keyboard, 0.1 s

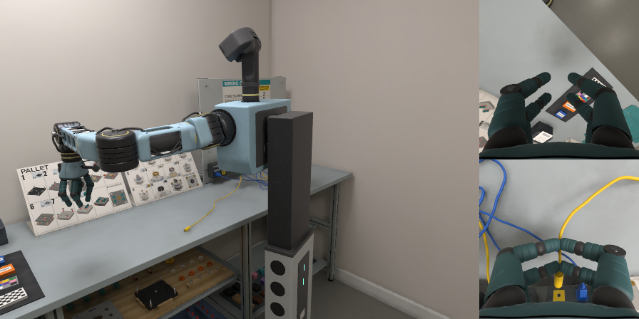R -23 551 1741, 0 100 0, -77 0 -63, 0, tips 19 -5 110, 19 7 110, -19 6 109, -19 -6 109. L -529 375 961, -1 100 0, -13 0 -99, 24, tips 18 20 131, 19 -20 131, -19 -20 131, -19 20 131. Base. Camera 626, -1 25 97, 100 2 0

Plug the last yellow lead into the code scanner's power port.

R> a2 f6 w4 q1
